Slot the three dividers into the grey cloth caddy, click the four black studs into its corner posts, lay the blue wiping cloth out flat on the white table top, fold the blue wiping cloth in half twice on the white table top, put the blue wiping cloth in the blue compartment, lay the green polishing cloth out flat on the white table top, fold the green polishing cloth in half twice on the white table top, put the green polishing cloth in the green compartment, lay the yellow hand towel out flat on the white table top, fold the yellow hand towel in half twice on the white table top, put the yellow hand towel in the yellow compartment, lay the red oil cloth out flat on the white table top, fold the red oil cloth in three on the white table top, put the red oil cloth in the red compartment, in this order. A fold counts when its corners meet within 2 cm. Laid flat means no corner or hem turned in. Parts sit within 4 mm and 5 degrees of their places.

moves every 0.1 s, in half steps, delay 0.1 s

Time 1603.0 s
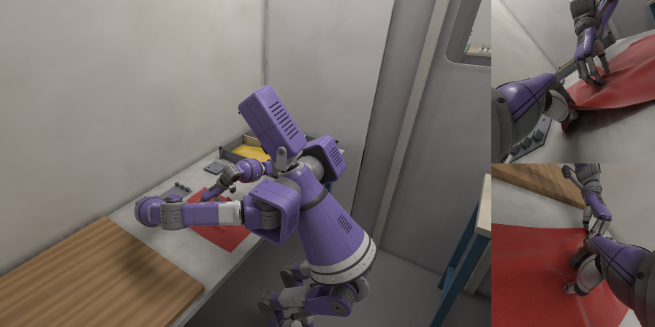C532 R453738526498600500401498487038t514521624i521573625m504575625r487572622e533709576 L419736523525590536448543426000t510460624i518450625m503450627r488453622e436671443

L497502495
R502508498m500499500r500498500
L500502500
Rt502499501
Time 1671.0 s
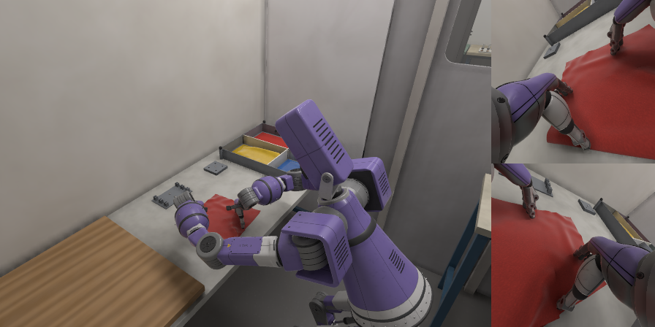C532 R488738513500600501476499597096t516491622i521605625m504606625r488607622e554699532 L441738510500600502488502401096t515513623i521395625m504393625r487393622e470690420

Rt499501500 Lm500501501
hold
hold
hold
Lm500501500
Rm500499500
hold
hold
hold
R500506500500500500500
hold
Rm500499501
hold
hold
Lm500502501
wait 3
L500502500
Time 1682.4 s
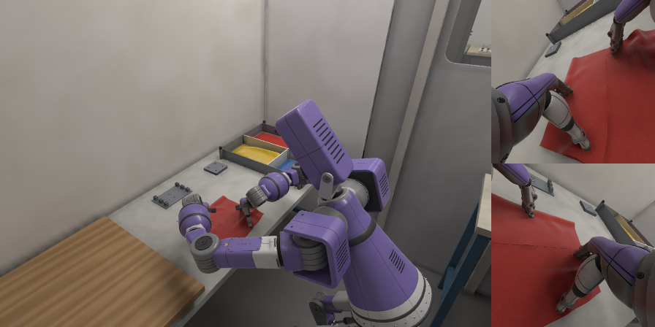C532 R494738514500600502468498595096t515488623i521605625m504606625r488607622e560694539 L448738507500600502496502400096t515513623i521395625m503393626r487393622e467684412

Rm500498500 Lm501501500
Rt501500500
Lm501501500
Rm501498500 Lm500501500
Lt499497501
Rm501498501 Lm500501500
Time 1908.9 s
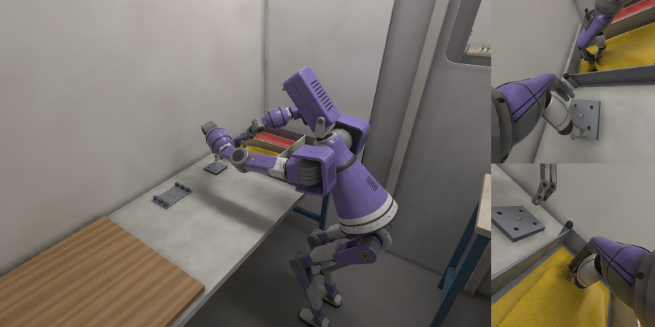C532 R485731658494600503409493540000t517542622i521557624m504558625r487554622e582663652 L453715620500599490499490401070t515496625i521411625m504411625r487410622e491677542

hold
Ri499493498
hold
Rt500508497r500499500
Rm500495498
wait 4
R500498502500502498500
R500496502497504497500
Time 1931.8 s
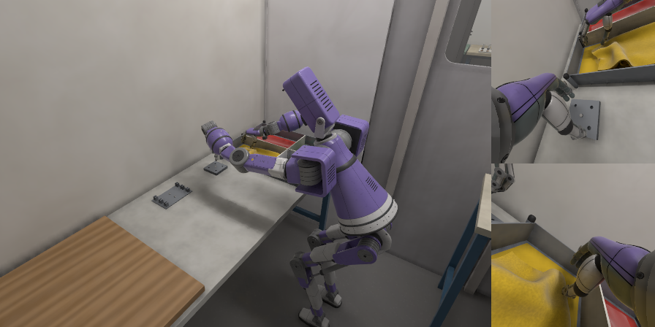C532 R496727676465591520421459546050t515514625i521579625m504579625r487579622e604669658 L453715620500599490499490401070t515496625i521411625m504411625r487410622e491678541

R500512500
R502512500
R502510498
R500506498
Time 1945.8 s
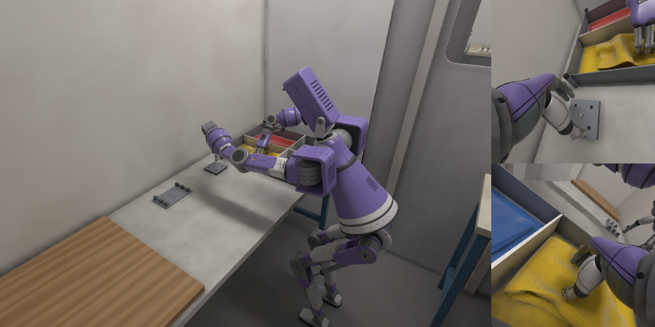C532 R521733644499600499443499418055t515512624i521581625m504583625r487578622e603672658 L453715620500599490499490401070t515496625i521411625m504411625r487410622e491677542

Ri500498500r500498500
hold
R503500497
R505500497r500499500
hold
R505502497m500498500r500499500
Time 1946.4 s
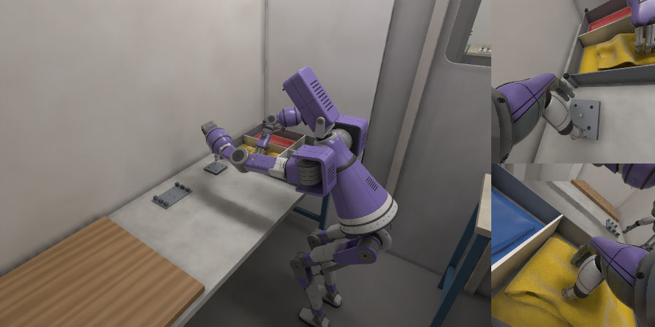C532 R521733643499600499443499418053t514512624i521580625m504581625r487575622e604672658 L453715620500599490499490401070t515496625i521411625m504411625r487410622e491677542

R505502497
R505502497
R505500497r500499500
R505500497i500499500
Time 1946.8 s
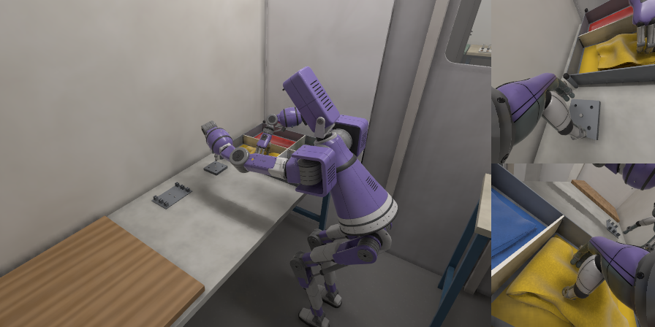C532 R522733643499600499443499418052t514512624i521579625m504580625r487574622e605672658 L453715620500599490499490401070t515496625i521411625m504411625r487410622e491677542

R503500497
Rt501501500
R502502498m500499500
hold
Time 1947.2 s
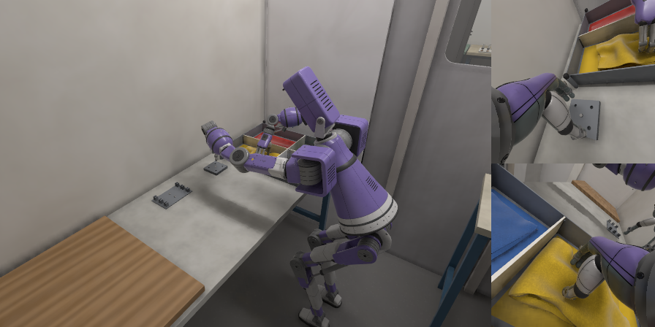C532 R523733642499600499443499418051t514513624i521578625m504579625r487574622e606672659 L453715620500599490499490401070t515496625i521411625m504411625r487410622e491677542

Rr500499500
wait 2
R502500498
R503500497
R503500497
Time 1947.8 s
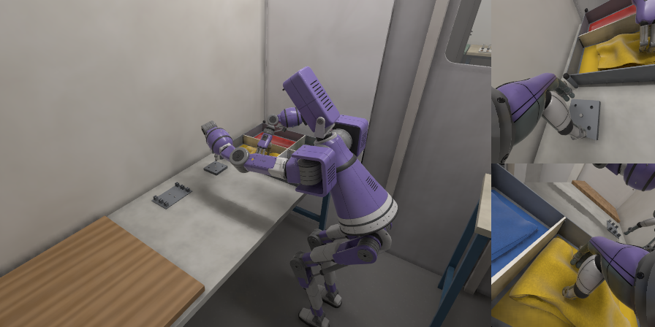C532 R523733642499600499443499418050t514513624i521578625m504579625r487573622e606672659 L453715620500599490499490401070t515496625i521411625m504411625r487410622e491677542

Rt501501500
R502500500i500499500
R503500497m500499500
hold
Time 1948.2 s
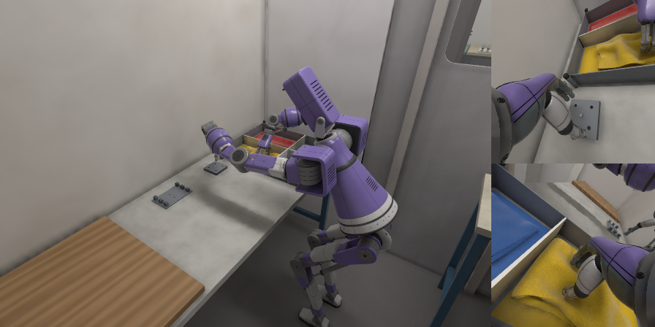C532 R524732642499600499443499418050t514513624i521578625m504579625r487573622e606672659 L453715620500599490499490401070t515496625i521411625m504411625r487410622e491677542

Rt501501500
Rr500499500
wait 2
R500500500
R502498500t501501500
R502494500
R500494500
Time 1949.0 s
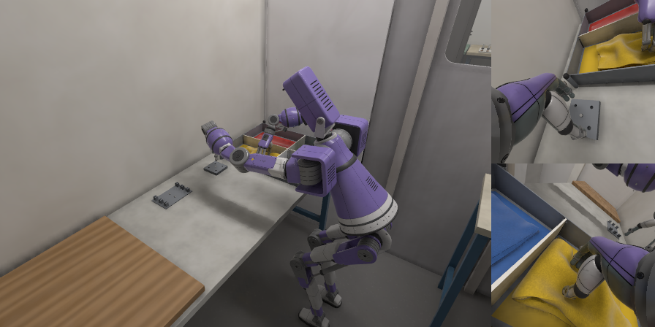C532 R524732641499600499443499418049t514514624i520577625m504578625r487572622e607672659 L453715620500599490499490401070t515496625i521411625m504411625r487410622e491677542

R500494500m500499500
R500492500t500501500
R500492500
R498492500t500499500i501503500m500503500r500509500
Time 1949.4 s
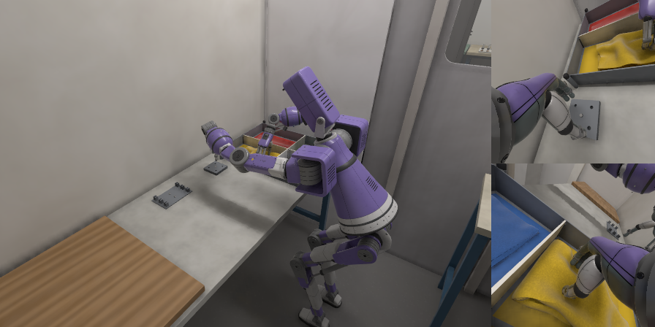C532 R524730641499600499443499418048t515514624i520577625m504577625r487572622e607671659 L453715620500599490499490401070t515496625i521411625m504411625r487410622e491677542

R500492500t500493500i501509500m500509500r500510500
R500492500t500488500i500513500m500513500r500517500
R500490502m500511500
R500488502r500509500
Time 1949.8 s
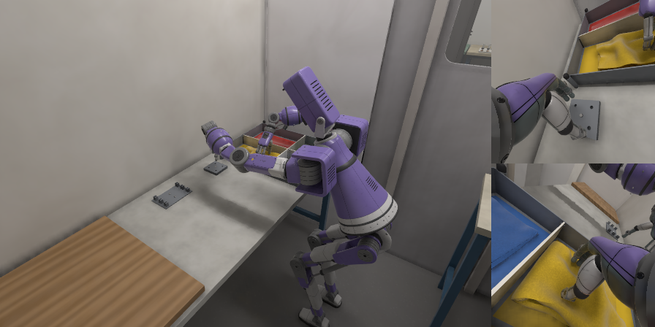C532 R524729641499600499443499418066t515506624i521588626m504588625r487586622e607670659 L453715620500599490499490401070t515496625i521411625m504411625r487410622e491677542

R500480500i500502500e500486500
R500472500
R500470500
R502468502
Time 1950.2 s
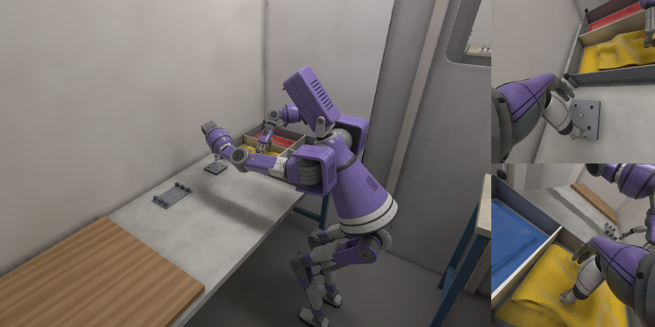C532 R524724641499600499443499418074t515503624i521591626m504591625r487592622e608668659 L453715620500599490499490401070t515496625i521411625m504411625r487410622e492677542

R505462505
R506462509
R504466509
R502478508
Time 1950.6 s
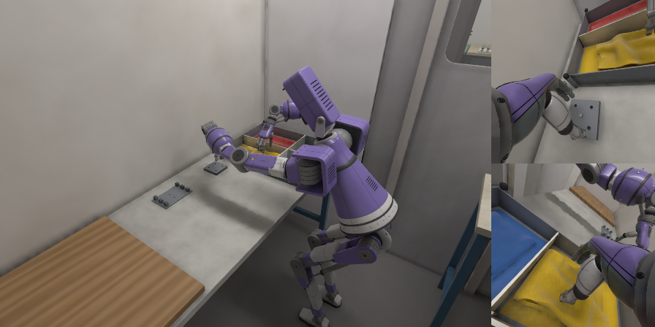C532 R525716643499600499443499418074t515503624i521591626m504591625r487592622e609665659 L453715620500599490499490401070t515496625i521411625m504411625r487410622e492677542

R501488504
hold
hold
hold
L508500507
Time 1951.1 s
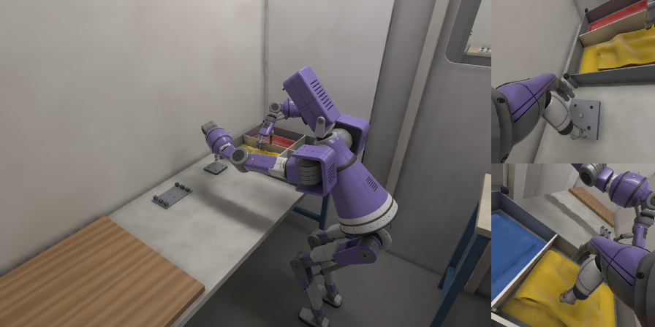C532 R525714643499600499443499418074t515503624i521591626m504591625r487592622e609665659 L453715620500599490499490401070t515496625i521411625m504411625r487410622e492677542

L518500515
L526500523
L531498528
L535498529
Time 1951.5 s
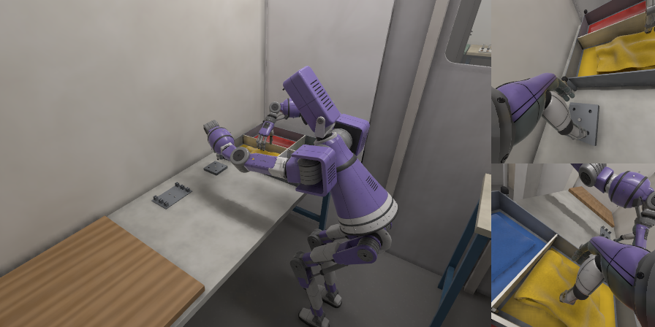C532 R525714643499600499443499418074t515503624i521591626m504591625r487592622e609665659 L457715623500599490499490401070t515496625i521411625m504411625r487410622e492678543

L537498529
L538496531
L536496531
L528498524
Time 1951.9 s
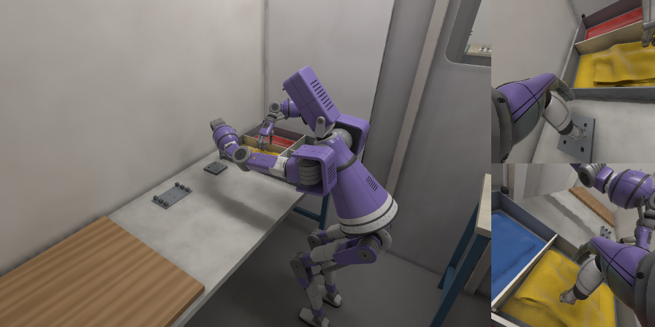C532 R525714643499600499443499418074t515503624i521591626m504591625r487592622e609665659 L464715629500599490499490401070t515496625i521411625m504411625r487410622e495678546

L518498516
L508498510
hold
hold
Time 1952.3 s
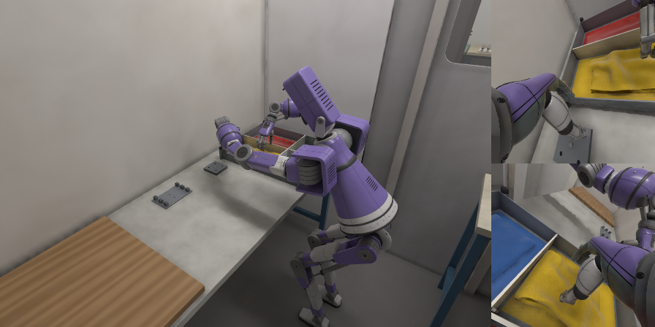C532 R525714643499600499443499418074t515503624i521591626m504591625r487592622e609665659 L469714633500599490499490401070t515496625i521411625m504411625r487410622e496678549

hold
L496504493502500500500t500497500i500503500m500504500r500504500
L491506486506500501500t500494500i500506500m500506500r500507500
L485510479510500500500t500490500i500511500m500511500r500511500
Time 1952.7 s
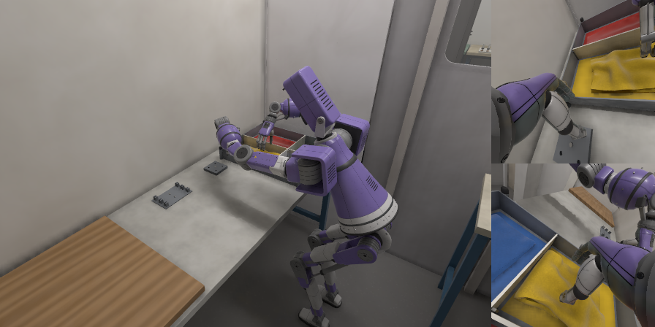C532 R525714643499600499443499418074t515503624i521591626m504591625r487592622e609665659 L468715633500600491499491400067t515495625i521413625m504413625r487412622e496678548

L484512475512500499500t500490500i500506500m500507500r500506500
L486522474510500500500t500490500i500509500m500509500r500508500
L488526482508500500500t500491500i500505500m500505500
L492532490t500497500i500505500m500505500r500505500
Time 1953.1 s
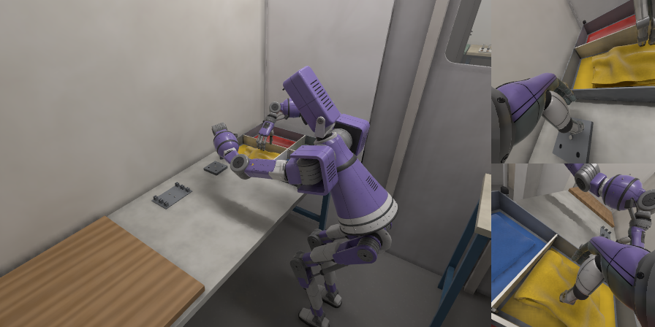C532 R525714643499600499443499418074t515503624i521591626m504591625r487592622e609665659 L465718628500600499499499400044t515483625i521423626m504424625r487422622e492685540

L495532495t500497500i500505500m500505500r500505500
L498528498t500496500i500505500m500505500r500505500
L498520500t500495499i500503500m500501500r500504500
Lt500498500i500502500m500502500
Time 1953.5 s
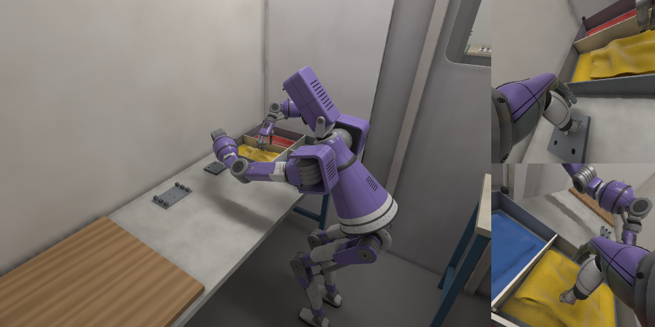C532 R525714643499600499443499418074t515503624i521591626m504591625r487592622e609665659 L464724627500600500500500400033t515478625i521429626m504430625r487428622e492689537

Lt500495499i500503500r500501500
Lt501490498i500506499m500504499
Lt500501500i501500500m500501500
R500498500t500498500i500502500m500501500r500502500 L502498500t500503501i500498500
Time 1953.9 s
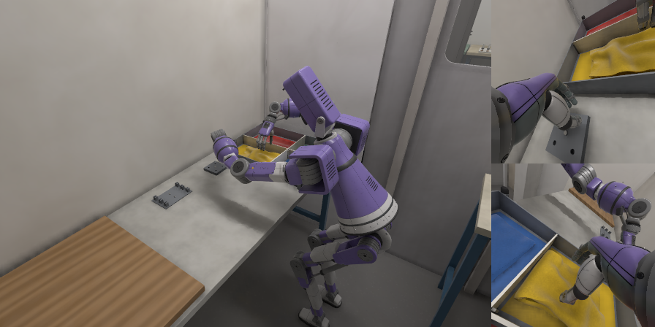C532 R525714643499600499443499418074t515503624i521591626m504591625r487592622e609665659 L464725627500600500499500400022t516470623i521434625m504432625r487430622e492690537

R502490500500506500500 L501488496
R503480497500514500500m500502500e516484500 L498472490t500502500i500499500m500499500
R508468498500522500500t500497500i500503500m500503500r500503499 L497452484
R511460502500528500500t500498500i500502500r500502499 L497442476t500502500i500498500m500497500r500498500
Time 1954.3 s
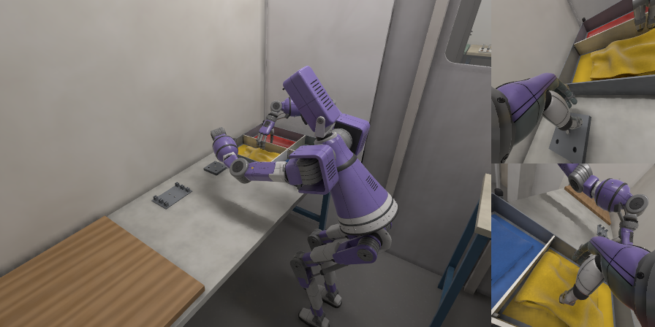C532 R526711643499600499438499422077t515501624i521593626m504593625r487593622e611663659 L464721626500600500499500400029t515475624i521431625m504431625r487430622e492689536

R512460499498532500500t500496500i500504500m500504500r500504500 L499444467500496500500m500498500
R512466497498532500500t500498500i500502500m500502500r500502500 L501454459500492500500t500503500i500497500m500497500r500498500
R512476497500534500500t500497500i500503500m500503500r500503500 L503468448500486498500t500505500i500495500m500496500r500496500e478498446
R510482498500534500500e536486496 L505476438500480498500t500503500i500498500m500498500r500498500
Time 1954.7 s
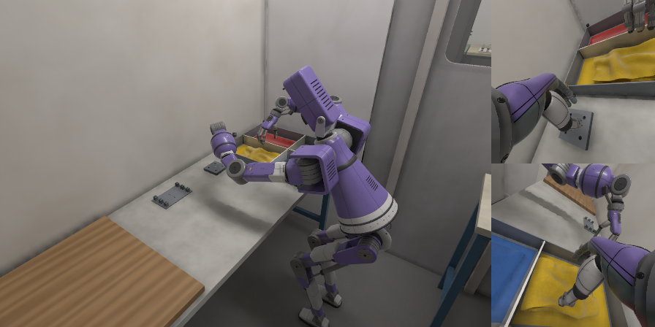C532 R528703643499600499421498439085t515497624i521597626m504596625r487597622e618660659 L464710618499600501504501400034t515478624i521428625m504428625r487428622e488686530

R507486496500534500500t500498500i500502500m500503500r500503500 L506480435498478500500t500507500i500494500m500494500r500494500
R507486496500532500500t500498500i500502500 L508478437500478500500t500502500i500498500m500498500r500498500
R510488500500532500500m500502500r500502500 L508480435500480498500t500507500i500493500m500493500r500493500
R510486500500534500500t500498500i500502500m500502500r500502500 L506480433500480498500t500502500i500499500m500498500r500498500
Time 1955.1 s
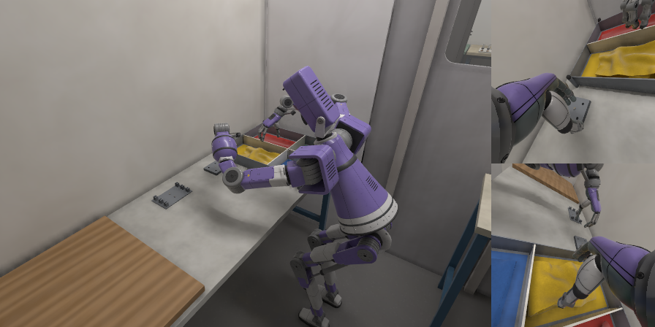C532 R530700643499600499408498461091t515494624i521600626m504599625r487600622e625657658 L465705604499600501521501402045t515483624i521423625m504423625r487423622e484687515

R510486498500534500500 L506480433500478498500t500507500i500494500m500493500r500493500
R509486496500534500500t501498500i500501500m500502500r500502500 L506482433498478498500t500502500i500499500m500499500r500499500
R510486498500534500500i500501500m500502500 L508482433498478498500t500507500i500493500m500494500r500494500
R510486500500534500500t500498500i500501500m500502500r500502500 L508482433500478500500t500502500i500498500m500499500r500498500
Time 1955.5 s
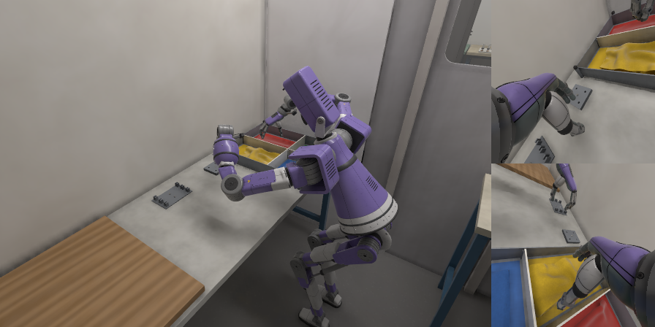C532 R532697642498600500401498486095t515492624i521602625m504601625r487602622e630656657 L467701589500600500536500407055t515488624i521419625m504418625r487418622e483687502

R512488497500534500500i500501500m500502500e511488495 L508480433500478500500t500507500i500493500m500493500r500493500
R511488495500534500500t500498500i500502500m500502500r500502500 L508480433498478498500t500502500i500498500m500498500r500498500
R512488497500532500500 L508478435498480498500t500507500i500493500m500493500r500493500
R510488498500532500500t500498499i500502499m500502500r500502500 L508480437500480500500t500503500i500498500m500497500r500498500
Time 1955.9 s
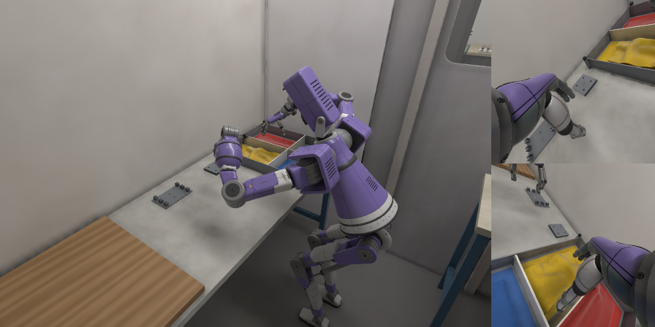C532 R535694641498600500401498512096t515489624i521603625m504604625r487604622e632654656 L469696574500600500552500414065t515494625i521413626m504413625r487412622e484685489

R510488498500534500500t500499500 L506480435500478500500t500508500i500493500m500492500r500493500
R509488496500532500500i500502500m500502500r500502500 L504480436500480498500t500503500i500497500m500497500r500497500
R507490496500526500500t500499500 L503484448500484498500t500507500i500492500m500493500r500492500
R505494497500518500500 L502488465498488498500t500510499i500489499m500490500r500490499
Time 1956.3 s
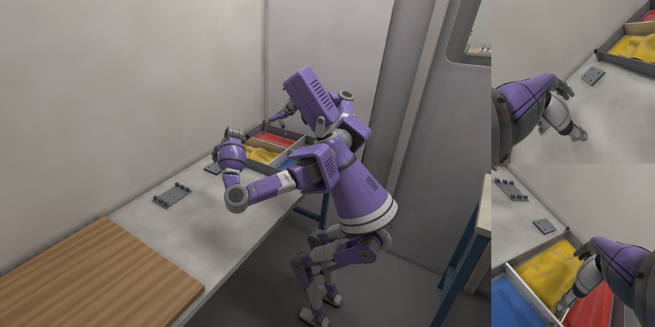C532 R537691641498600500407498536096t515488623i521606624m504606625r487607622e632653656 L470692560500600501564501423079t515500625i521407626m504406625r487406622e487682477

R504498499500510498500 L500492482498492500500t501511499i500489499m500488500
Lr500492500
L500500500
Lt500501500
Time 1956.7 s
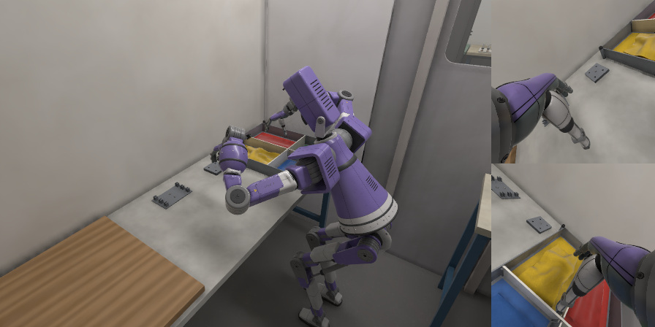C532 R538691641498600500409498542096t515488623i521606624m504606625r487607622e632652656 L470691556500600500568500427096t515511623i521396625m504394626r487394622e488681474

B499500500
B492500500
B480500500
B465500499
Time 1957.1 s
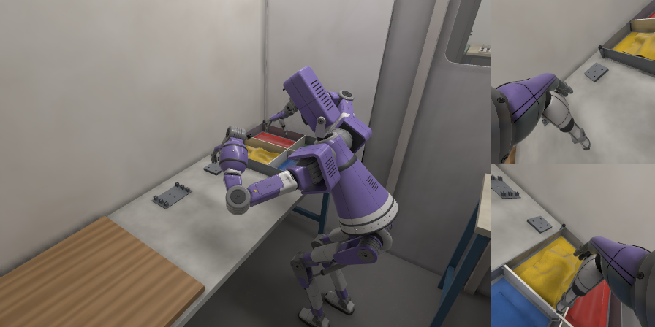C532 R539691640499600500409499542096t515488623i521606624m504606625r487607622e632652656 L471691556500600500568500426096t515512623i521396625m504394625r487393622e489681473

B453500499
B444500499
R502498498 B440500499
B439500499
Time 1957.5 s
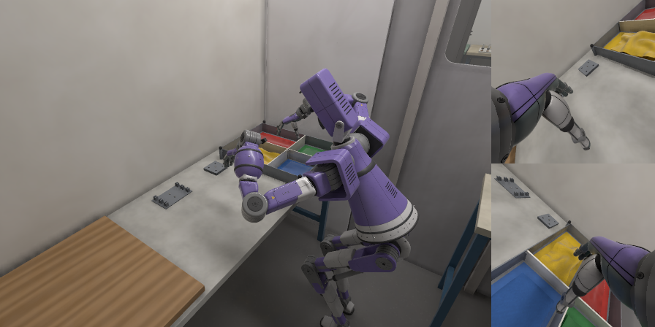C532 R556691627499600500409499542096t515488623i521606624m504606625r487607622e648652644 L489691543500600500567500426096t515512623i521396625m504394625r487393622e504681462

B444500499
B451500499
B462500499
B476500499
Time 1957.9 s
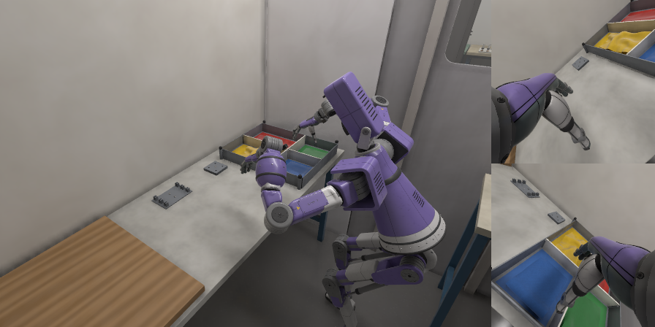C532 R576690613498600501409498542096t515488623i521606624m504606625r487607622e668652630 L508690529499600500567500426096t515512623i521396625m504394625r487393622e524681448

B490500500
hold
hold
hold
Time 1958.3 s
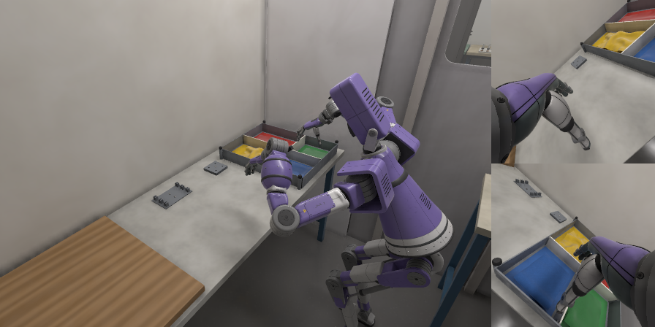C532 R579691611498600501409498542096t515488623i521606624m504606625r487607622e673652626 L511691527500600500567500426096t515512623i521396625m504394625r487393622e529681444

hold
hold
hold
hold
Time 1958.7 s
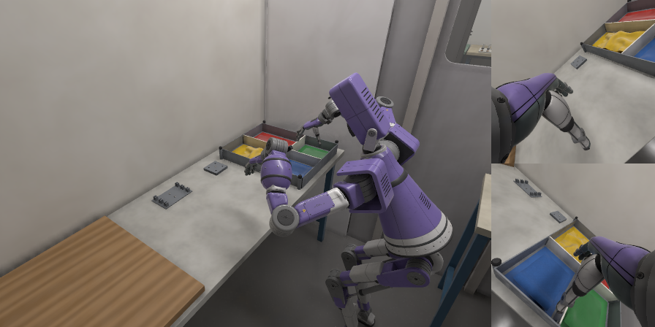C532 R579691611498600500409498542096t515488623i521606624m504606625r487607622e673652626 L511691527500600500567500426096t515512623i521396625m504394625r487393622e529681444

hold
hold
hold
hold
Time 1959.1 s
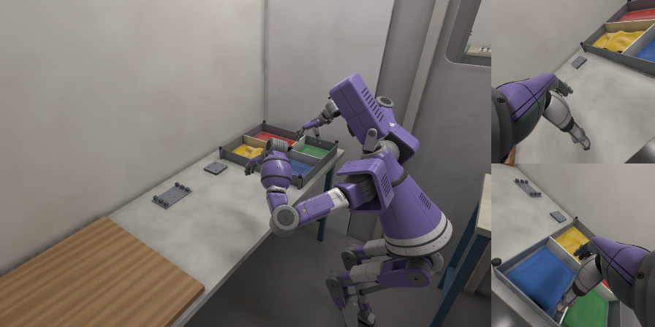C532 R579691611499600500409498542096t515488623i521606624m504606625r487607622e673652626 L511691527500600500567500426096t515512623i521396625m504394625r487393622e529681444

hold
hold
hold
hold
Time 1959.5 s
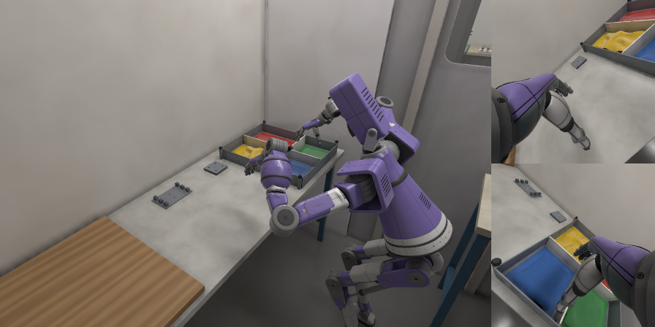C532 R579691611499600500409498542096t515488623i521606624m504606625r487607622e673652626 L511691527500600500567500426096t515512623i521396625m504394625r487393622e529681444

done
